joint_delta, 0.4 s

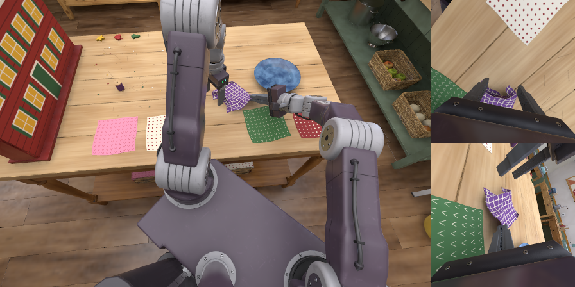R joints -29 73 61 84 43 -18, 509 264 31, 8 83 -56, 27 52 81, 2. L joints 30 34 104 0 41 -42, 391 383 62, 1 1 -100, 21 98 1, 74. Torso joints 607. Camera -10 42 698, 34 28 -90, 64 -77 0

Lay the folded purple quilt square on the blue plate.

R500501499499500501498 L488513500501490530500
